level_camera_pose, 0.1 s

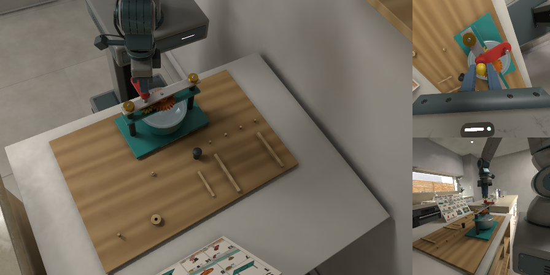R -90 707 553, 0 100 0, -12 0 99, 19. Base. Camera 954, 9 87 49, 99 -11 0
R478677388500600500488500599019 B500500500

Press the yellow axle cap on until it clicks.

R478677388500600500488500599000
